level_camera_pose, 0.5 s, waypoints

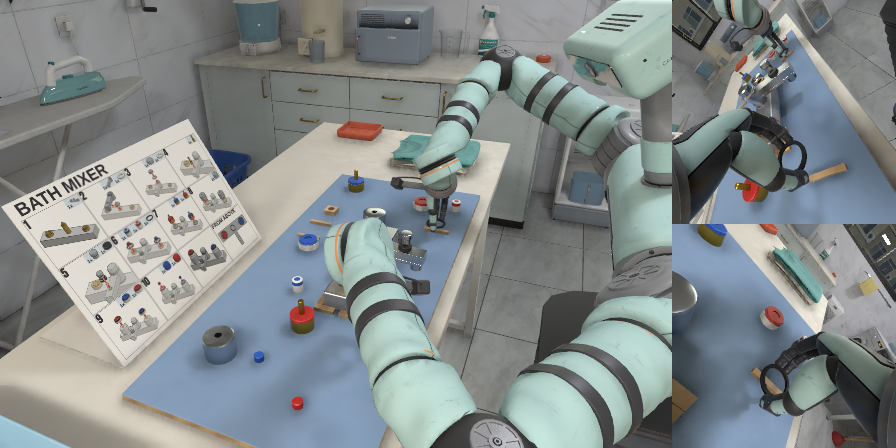R 205 545 955, 0 100 0, 40 0 92, 37, tips 13 13 104, 20 63 106, 5 63 106. L 42 507 606, 0 100 0, -8 0 -100, 37, tips 13 -13 105, 20 -62 105, 6 -63 105. Base. Camera 587, -1 50 87, 100 3 0
R551636489500600500540500592037t500500500i500500500m500500500 L510627401500600500492500400037t500500500i500500500m500500500 B500500500

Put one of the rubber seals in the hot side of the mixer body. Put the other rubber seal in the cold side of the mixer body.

R551636489500600500540500592022t500504500i500499500m500497500 L508626409500600501527501404022t500496500i500502499m500502500
